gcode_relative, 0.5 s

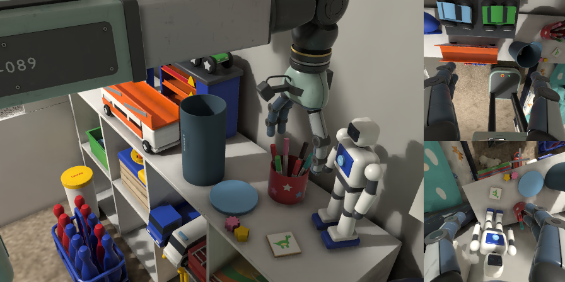R 607 -272 269, -1 0 -100, 23 97 0, 105, tips 0 -62 146, 12 61 148, -12 61 148. L 648 188 423, 0 0 -100, 0 -100 0, 126, tips 0 75 145, 12 -74 147, -12 -74 147. Camera 157 -620 650, 50 66 -56, 80 -61 1

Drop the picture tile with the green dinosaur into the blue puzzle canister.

T1 G91 G1 X2.2 Y7.1 Z-116.4 A-0.1 B0.0 C-8.9 S90.4
T1 M100 (thumb) 0.0 8.8 0.5
T1 M100 (index) 0.0 -2.2 0.4
T1 M100 (middle) 0.0 -2.2 0.4
T2 G91 G1 X-0.1 Y25.0 Z-0.3
